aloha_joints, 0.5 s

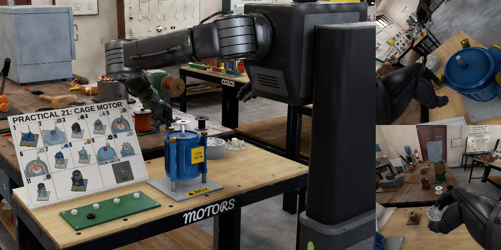R joints 41 70 -64 114 31 -28 102, 525 -222 1023, 23 67 -71, 95 -32 0, 35, tips 13 15 104, 20 63 105, 5 63 105, -8 34 56, -18 33 50. L joints 77 34 -101 74 115 -42 -54, 562 100 954, 0 0 -100, -21 98 0, 17, tips 12 -16 104, 14 -55 104, 6 -36 62, -8 -34 56, -18 -33 50. Torso joints 843. Base. Camera -795 943 1412, 79 -55 -27, -57 -82 -1
[1.344, 0.595, -1.767, 1.297, 2.013, -0.740, -0.943, 0.21, 0.012, -0.016, 0.104, 0.014, -0.055, 0.104, 0.006, -0.036, 0.062, -0.008, -0.034, 0.056, -0.018, -0.033, 0.050, 0.715, 1.223, -1.123, 1.996, 0.547, -0.483, 1.782, 0.43, 0.013, 0.015, 0.104, 0.020, 0.063, 0.105, 0.005, 0.063, 0.105, -0.008, 0.034, 0.056, -0.018, 0.033, 0.050, 0.843, 0.000, 0.000, 0.000]

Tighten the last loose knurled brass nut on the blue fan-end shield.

[1.341, 0.556, -1.761, 1.260, 2.010, -0.744, -0.938, 0.27, 0.012, -0.016, 0.104, 0.012, -0.064, 0.105, 0.006, -0.037, 0.062, -0.008, -0.034, 0.056, -0.018, -0.033, 0.049, 0.712, 1.228, -1.120, 2.003, 0.542, -0.484, 1.787, 0.43, 0.012, 0.016, 0.104, 0.020, 0.063, 0.105, 0.005, 0.062, 0.105, -0.008, 0.034, 0.056, -0.017, 0.033, 0.050, 0.843, 0.000, 0.000, 0.000]
